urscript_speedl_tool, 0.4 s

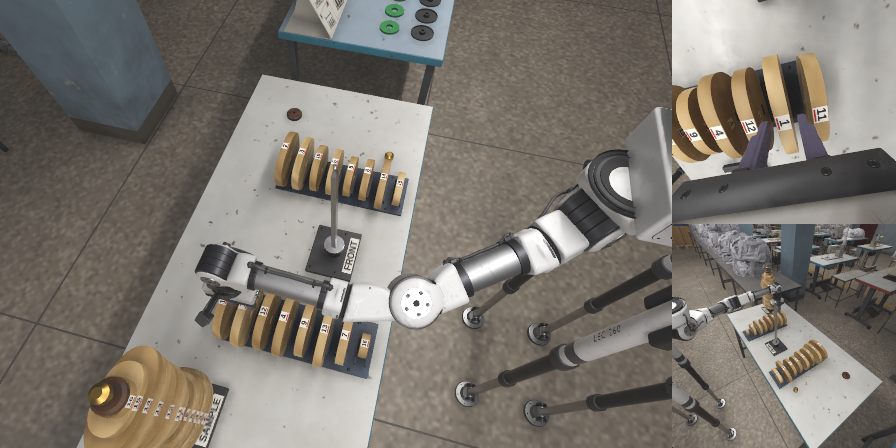R -213 911 291, 0 100 0, -97 0 25, 36. Base. Camera 1057, 1 88 48, 100 -1 0

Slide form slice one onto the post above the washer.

speedl(in_tool([0.000, 0.000, 0.046, 0.00, 0.00, 0.00]), a=5)
rq_move(172)
set_base([0.000, 0.000, 0.000])
